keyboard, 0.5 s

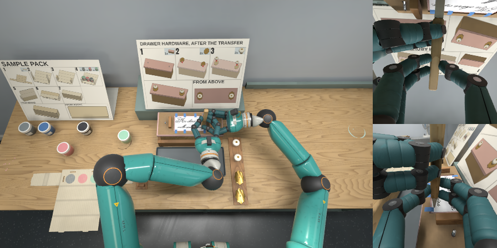R 72 782 360, -98 19 0, 0 0 100, 8, tips 0 -13 144, 12 13 144, -12 11 145. L 69 730 355, -4 20 98, -100 -2 -4, 10, tips 0 14 145, 12 -13 146, -12 -13 145. Base. Camera 956, 0 91 42, 100 0 0

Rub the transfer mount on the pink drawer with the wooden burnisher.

R> a92 r1 x8 L> a92 r1 x10
